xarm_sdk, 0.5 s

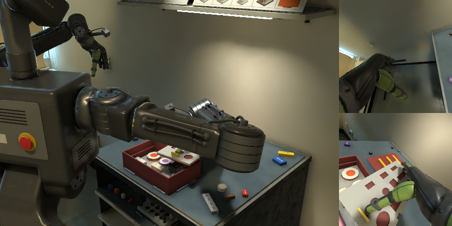R 353 -364 96, 9 16 -98, 100 -4 9, 96, tips 61 -27 108, 27 143 97, 5 140 113, -18 131 109, -37 121 89. L 567 87 281, 0 0 -100, -100 0 0, 96, tips 15 12 123, 21 -106 124, 4 -106 125, -13 -107 122, -28 -104 102. Base. Camera -637 -565 640, 89 26 -38, 28 -96 -2
right.set_servo_cartesian([353.3, -363.5, 95.9, 174.8, -9.3, 88.6])
right.set_gripper_position(850)
right.move_thumb(60.6, -27.1, 107.9)
right.move_index(27.2, 143.3, 97.2)
right.move_middle(4.7, 139.9, 113.2)
right.move_ring(-18.1, 131.3, 109.1)
right.move_little(-36.9, 120.6, 88.8)
left.set_servo_cartesian([566.7, 87.3, 280.8, 179.8, 0.1, -90.0])
left.set_gripper_position(850)
left.move_thumb(15.0, 12.0, 123.1)
left.move_index(21.1, -105.6, 124.2)
left.move_middle(4.0, -106.2, 125.3)
left.move_ring(-12.6, -106.9, 121.5)
left.move_little(-28.2, -104.4, 102.2)
base.move(0.0, 0.0, 0.0)

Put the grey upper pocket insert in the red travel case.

right.set_servo_cartesian([339.1, -329.2, 98.5, 174.7, -9.7, 117.9])
right.move_thumb(62.1, -32.5, 103.5)
right.move_middle(4.2, 143.0, 110.8)
right.move_ring(-19.5, 135.2, 106.0)
right.move_little(-36.8, 120.7, 88.7)
left.set_servo_cartesian([566.7, 87.2, 280.9, 179.8, 0.1, -90.0])
base.move(-0.1, 0.1, 0.0)
